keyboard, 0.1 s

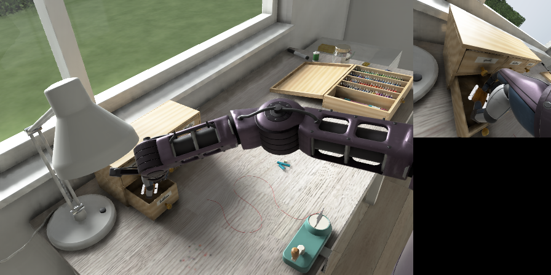R -188 586 589, -15 99 -5, -7 4 100, 15, tips 15 20 91, 15 57 92, 5 38 53, -8 37 47, -19 35 43. Camera 641, -4 59 81, 100 8 0

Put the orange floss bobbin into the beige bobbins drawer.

> f8 x15
